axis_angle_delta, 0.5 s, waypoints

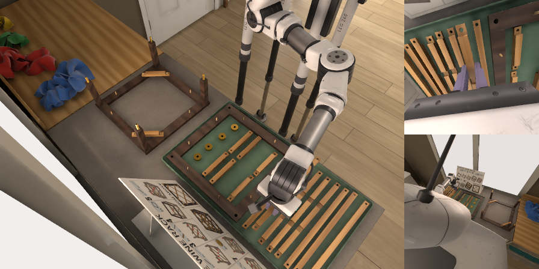R 701 443 80, 0 0 -100, 0 -100 0, 15. Base. Camera 1024 527 934, -35 -41 -84, -72 70 -4

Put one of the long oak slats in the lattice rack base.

position: 0.5 -4.7 4.7; rotation: -0.03 0.17 -0.98 2.8; gripper: 0.0
